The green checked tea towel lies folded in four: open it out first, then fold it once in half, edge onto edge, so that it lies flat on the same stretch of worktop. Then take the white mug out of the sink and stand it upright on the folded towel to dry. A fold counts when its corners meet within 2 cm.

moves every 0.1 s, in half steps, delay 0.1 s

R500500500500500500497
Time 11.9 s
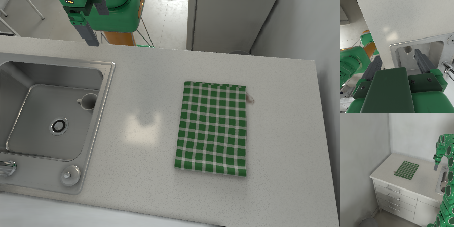C569 R450593348500600501487501401094e433510411

R513508498
R532518493500500500494
R555528489
R576538485500500500495
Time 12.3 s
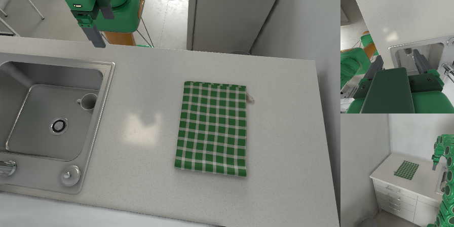C569 R455596347500600501487501401086e435511410

R589546481
R591548480498500498495
R593550478
R595550480498500498494
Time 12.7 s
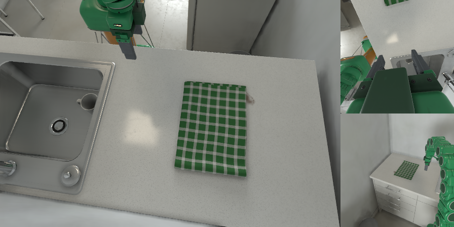C569 R476608342500600501487501401076e451519401

R595548480
R593550480498500498495
R595550478
R595548478496500497495
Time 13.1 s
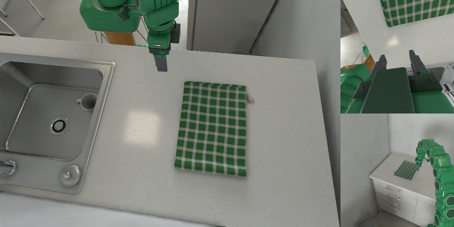C569 R494617339500600501487501401065e463525396

R595550480
R593548480499500496495
R595550478
R593552478498500498497
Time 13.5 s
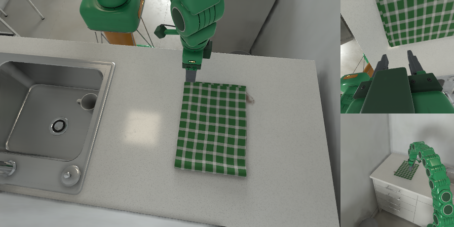C569 R514628334501600501487501401055e477536389

R593552480496500497500
R591556480
R587560481
R582560482
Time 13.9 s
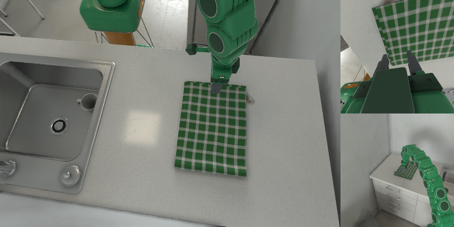C569 R534640330501600501487501401052e492549382

R568556486
R551544487498500498497
R532528493
R515510497
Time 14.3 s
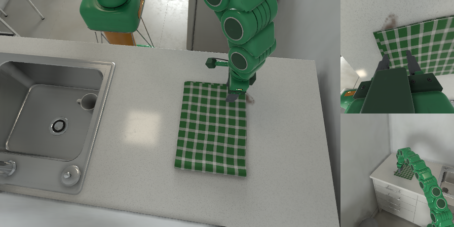C569 R547651327501600501487501401049e503563376

hold
hold
hold
hold
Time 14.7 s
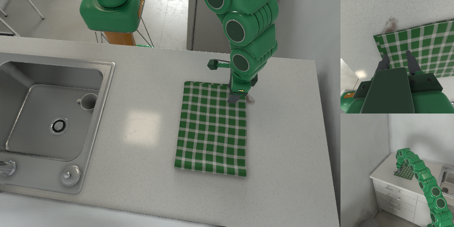C569 R548652327502600500487500401049e504565376

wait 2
R500512500
R500526500
R500530500
R500526500
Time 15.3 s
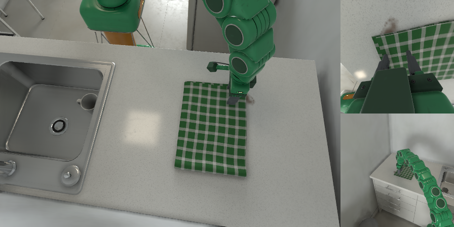C569 R548655327502600500487500401049e504566376

R500522500
R500516500
R498508500
R498504500
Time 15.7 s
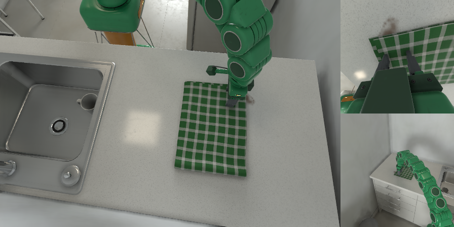C569 R548659327502600500487500401049e505568375

hold
hold
R491504519498492500500
R479504539498484502500
R467504559500476502500
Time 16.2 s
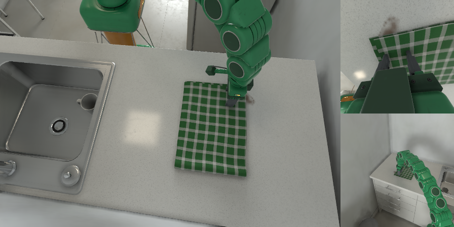C569 R547659328502600500489500401049e504567376

R457504570502470502500
R451504572500466502500
R449504572500464502500e481460560
R443504569502464502500
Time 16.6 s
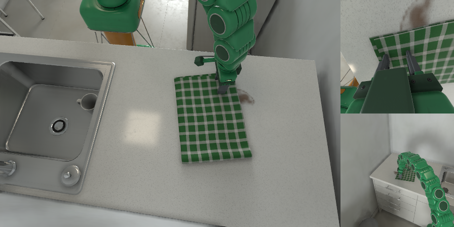C569 R539659342502600500510499401049e500557387

R438504562502464502500
R439504560500464502500
R438504550500464502500
R431504545502464502500
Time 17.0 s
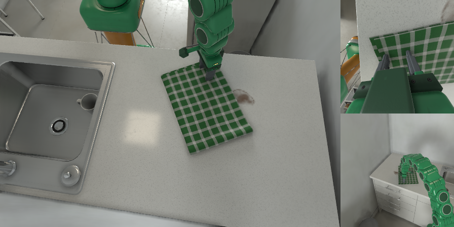C569 R526659356502600500536499407049e493548398

R428506538500464502500
R425504531500462502500
R421506531499462504500
R420504526500464502500
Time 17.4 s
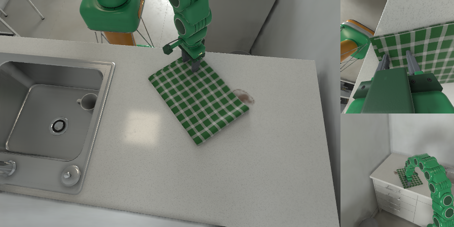C569 R511659364502600501560499420049e481543402

R417504524500464502500
R417504520500464502500
R418506518500464502500e438490503
R421504512500464502500e437492501
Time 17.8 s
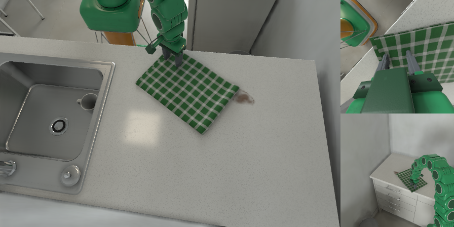C569 R494659369501600500579499439049e467539403

R422504506500464502500e434494496
R422506506500462502500e432496494
R424506505500462500500e432498494
R427504501500464500500
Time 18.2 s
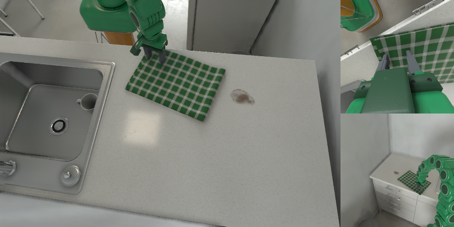C569 R477659372500600500593500463049e452537404

R429504500500466502500
R443506500500472502500
R458506499502480500500
R476504498502488500500
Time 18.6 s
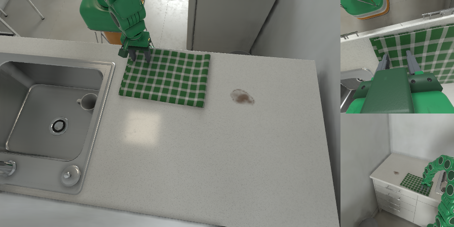C569 R463659372500600500599500487049e439536403

R492504499500496500500
hold
hold
hold
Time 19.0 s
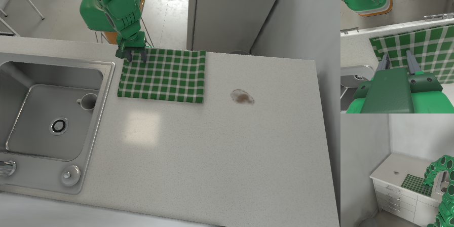C569 R460659372500600500600500492049e436536403

R498488500
R495472495500500500497
R486468475500502500500
R478474453502504502500
R468488438501506504500
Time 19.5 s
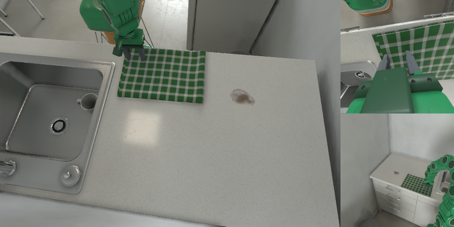C569 R459654370500600500600500492046e433534404

R466500431499506504500
R472506440499506504500
R479504456
R488502476
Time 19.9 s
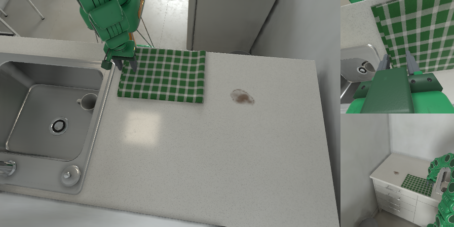C569 R453653357498600502599503488046e429536395

hold
hold
hold
R502514500
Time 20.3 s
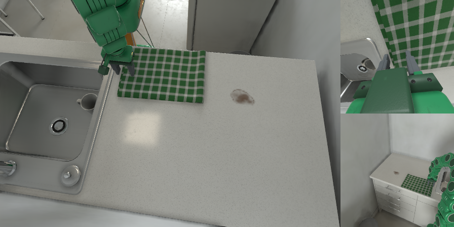C569 R451654353497600501599503487046e429537393

R502528500
R502528500
R502520498
R500510498
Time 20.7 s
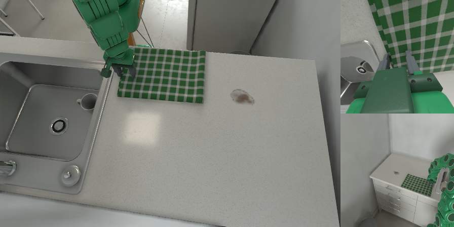C569 R451658354497600502599504487046e430540391

hold
hold
hold
R500504498500500502492
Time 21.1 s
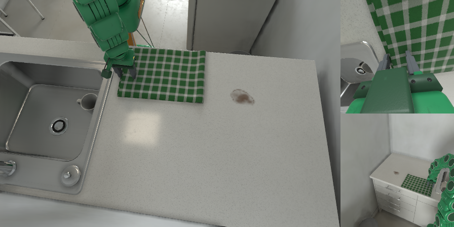C569 R451659354498600501599503487046e430540391

hold
R500504498500500502492
R500504498500500502492
hold
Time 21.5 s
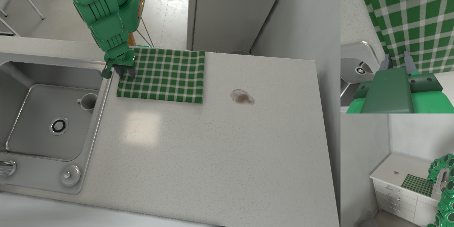C569 R452659354497600501599503487032e430540391

R498504500500500502492
hold
R500504500500500500492
hold
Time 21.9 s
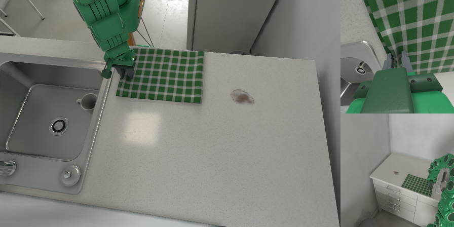C569 R451659354497600501599503487020e430540391

R500506498500500502492
hold
R502506498500500500493
hold
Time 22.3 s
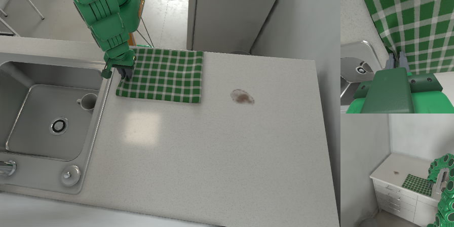C569 R451659353496600501599504487013e431540391

R502506500500500500495
hold
R502508500
hold
R502508500500500500496
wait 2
